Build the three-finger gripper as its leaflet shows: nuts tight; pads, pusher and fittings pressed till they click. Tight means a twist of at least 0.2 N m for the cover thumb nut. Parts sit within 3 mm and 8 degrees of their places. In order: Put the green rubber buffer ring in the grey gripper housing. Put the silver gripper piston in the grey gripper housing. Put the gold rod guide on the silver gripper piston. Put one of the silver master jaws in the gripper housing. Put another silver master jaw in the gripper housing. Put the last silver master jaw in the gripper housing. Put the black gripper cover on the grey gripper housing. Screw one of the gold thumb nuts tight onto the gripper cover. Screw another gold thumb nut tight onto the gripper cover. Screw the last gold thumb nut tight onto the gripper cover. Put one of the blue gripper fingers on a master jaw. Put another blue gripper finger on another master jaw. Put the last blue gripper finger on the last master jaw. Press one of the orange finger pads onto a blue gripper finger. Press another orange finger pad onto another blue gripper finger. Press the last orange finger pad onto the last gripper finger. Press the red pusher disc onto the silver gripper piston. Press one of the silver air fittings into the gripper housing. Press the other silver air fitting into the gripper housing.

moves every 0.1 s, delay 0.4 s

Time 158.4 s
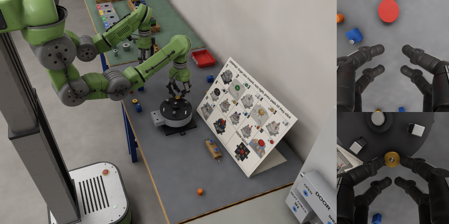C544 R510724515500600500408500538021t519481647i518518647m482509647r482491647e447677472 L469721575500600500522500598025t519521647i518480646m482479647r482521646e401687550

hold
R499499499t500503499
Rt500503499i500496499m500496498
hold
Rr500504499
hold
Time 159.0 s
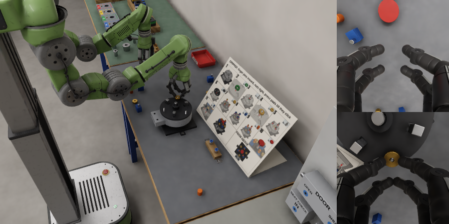C544 R510724515500600500408500538016t518483646i518515646m482507646r482494646e447677472 L469721575500600500522500598025t519521647i518480646m482479647r482521646e401687550

hold
R499501499t500508498i500489496m500488495r500513494
R499502499t500509497i500487495m500486494r500514493
R499503499t500509496i500486494m500485492r500515492
R498505499t500509496i500484493m500484492r500516491
R498507499t500510496i500483493m500483491r500517491
R498509499i500482492m500482490r500518490
R498510499t500512495i500481492m500481490r500519490
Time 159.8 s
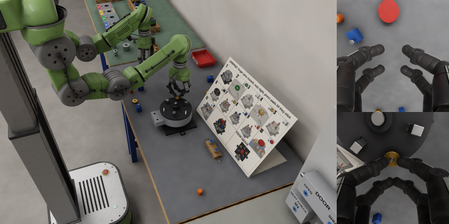C544 R510724515500600500408500538010t518487645i518513645m482506646r482495646e447677472 L469721575501600500522500598025t519521647i518480646m482479647r482521646e401687550

R498512498i500480491m500480489r500520489
R498514498t500514494i500479490m500479488r500522488
R498515498i500478490m500477488r500523487
R498515497501506501500t500515493i500476489m500476486r500524486
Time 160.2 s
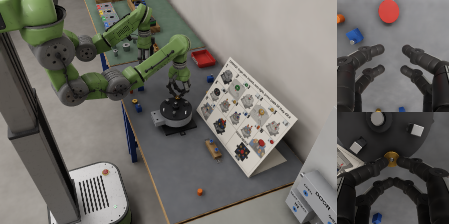C544 R509724515501600500408501538010t518487645i518513645m482505645r482495646e447677473 L469721575501600500522500598025t519521647i518480646m482479647r482521646e401687550

R499514497501513501500
R500514496501517501500t500517492i500474487m500474484r500526484
R500514496501517501500
R500514496501517501500t501519491i500472485m500472482r500528482
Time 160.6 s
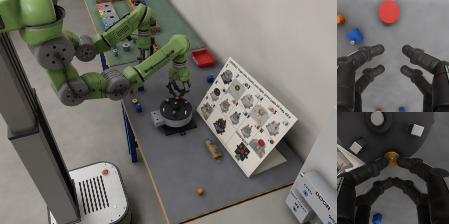C544 R510724515501600500408501538010t518487645i518513645m482505645r482495645e447677473 L469721575501600500522500598025t519521647i518480646m482479647r482521646e402687550

R500514496501517501500
R500514496501517501500t502520490i500470484m500470480r500530480
R500514496501518500500t502521490i500469483m500469480r500531479
R499514496501518500500t502522489i500468482m500468478r500532478
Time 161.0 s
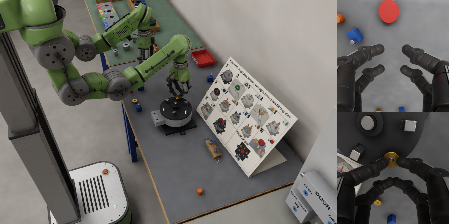C544 R510724514501600500417501556010t517487645i518513645m482505645r482495645e448678473 L469721575501600500522500598025t519521647i518480646m482479647r482521646e402687550

R499514496500518501500i500467481r500533477
R499514496500518501500
R499514496501518500500
R498514496501518500500
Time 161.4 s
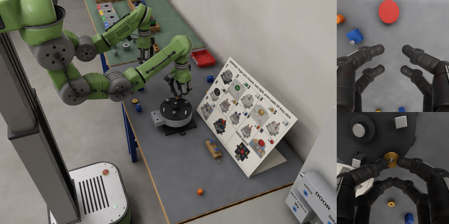C544 R511724514501600500435501576010t517487644i518513645m482505645r482495645e448679473 L469721575501600500522500598025t519521647i518480646m482479647r482521646e402687550

R498514496501517500500
R498514497500511501500
hold
R497514498500503500500
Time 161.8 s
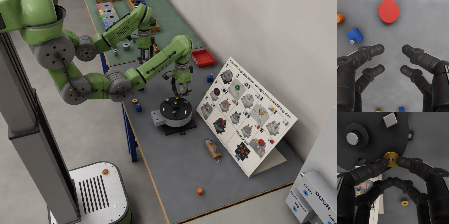C544 R512724513501600500454500589010t517487644i518513645m482505645r482495645e449679473 L469721575501600500522500598025t519521647i518480646m482479647r482521646e402687550

hold
R497514498501502500500
hold
hold
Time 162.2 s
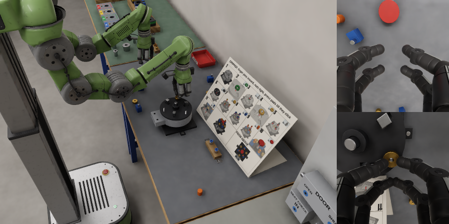C544 R512724512500600500464500593010t516487644i518513645m482505645r482495645e450680473 L469721575501600500522500598025t519521647i518480646m482479647r482521646e402687550

R497508499t502522489r500532477
R497501500t501516493i500475488m500478486r500523485
R496490499t501503499i500493498m500499497r500502497
R496480499t501494501i500507501m500514501r500486501
